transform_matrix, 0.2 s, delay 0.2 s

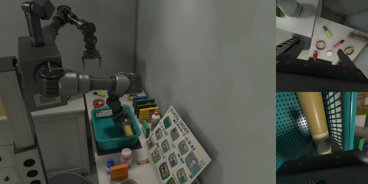R 483 -107 888, 39 -6 -92, 91 -14 39, 47. L 401 380 1122, 0 0 -100, 100 -10 0, 110. Base. Camera 37 -1157 1820, 38 77 -51, 91 -42 4
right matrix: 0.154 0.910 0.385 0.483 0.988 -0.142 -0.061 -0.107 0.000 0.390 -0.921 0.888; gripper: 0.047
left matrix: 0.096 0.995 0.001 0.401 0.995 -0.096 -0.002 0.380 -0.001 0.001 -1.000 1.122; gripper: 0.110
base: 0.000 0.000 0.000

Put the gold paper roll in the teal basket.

right matrix: 0.154 0.910 0.385 0.483 0.988 -0.142 -0.061 -0.107 -0.001 0.389 -0.921 0.887; gripper: 0.059
left matrix: 0.096 0.995 0.001 0.401 0.995 -0.096 -0.002 0.380 -0.002 0.001 -1.000 1.122
